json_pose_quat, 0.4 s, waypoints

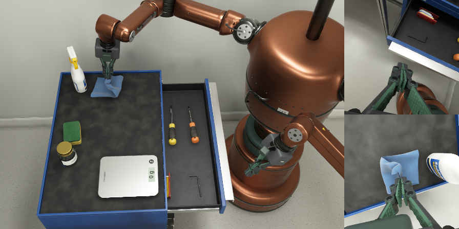R 559 -604 185, 8 -8 -99, 68 -72 11, 2. L 514 115 163, 35 -25 -90, -57 -82 0, 0. Camera 1183 295 1369, -45 -38 -81, -67 74 2
{"right": {"position": [0.559, -0.604, 0.185], "rotation": [0.053, 0.928, 0.369, 0.020], "gripper": 0.002}, "left": {"position": [0.514, 0.115, 0.163], "rotation": [0.067, 0.931, -0.291, 0.211], "gripper": 0.000}}

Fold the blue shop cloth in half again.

{"right": {"position": [0.576, -0.623, 0.158], "rotation": [0.083, 0.926, 0.368, 0.032], "gripper": 0.004}}
